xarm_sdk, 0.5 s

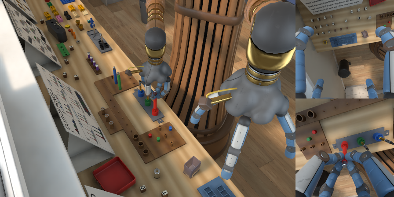R 508 -25 138, 0 0 -100, -100 7 0, 9, tips 0 -15 179, 14 0 178, 0 14 179, -15 0 179. L 849 360 480, 0 0 -100, 0 -100 0, 195, tips 0 110 179, 110 0 179, 0 -110 179, -110 0 179. Camera 1302 361 1020, -61 -33 -72, -45 89 -2
right.set_servo_cartesian([508.0, -25.3, 138.2, -179.8, -0.1, -94.2])
right.set_gripper_position(41)
right.move_thumb(0.0, -14.8, 178.6)
right.move_index(14.5, 0.2, 178.3)
right.move_middle(0.1, 14.2, 178.8)
right.move_ring(-14.6, -0.1, 178.6)
left.set_servo_cartesian([848.9, 359.6, 480.0, -180.0, 0.1, 0.0])
left.set_gripper_position(850)
left.move_thumb(0.0, 109.8, 178.8)
left.move_index(109.8, 0.0, 178.8)
left.move_middle(0.0, -109.8, 178.8)
left.move_ring(-109.8, 0.0, 178.8)

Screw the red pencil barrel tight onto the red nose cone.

right.set_servo_cartesian([507.9, -24.9, 137.7, -179.9, 0.2, -131.8])
right.set_gripper_position(0)
right.move_thumb(0.0, -5.6, 173.4)
right.move_index(0.6, 0.2, 170.5)
right.move_middle(0.1, -0.7, 170.0)
right.move_ring(0.4, 0.0, 169.8)
left.set_servo_cartesian([848.6, 359.4, 480.3, -179.9, 0.1, 0.0])
